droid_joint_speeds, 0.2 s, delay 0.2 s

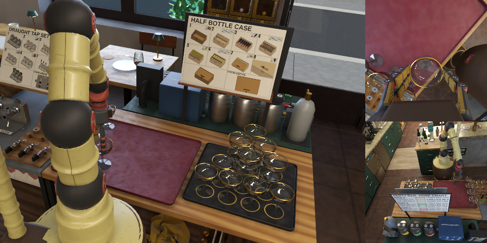R joints -18 -9 37 112 1 39 74, 419 130 159, 1 1 -100, -83 -55 -1, 89. Torso joints 259. Camera -522 -349 944, 83 14 -54, 21 -98 7

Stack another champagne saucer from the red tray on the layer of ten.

[0.58, -0.12, -0.10, 0.04, 0.00, 0.18, -0.58, 0.37, 0.000]
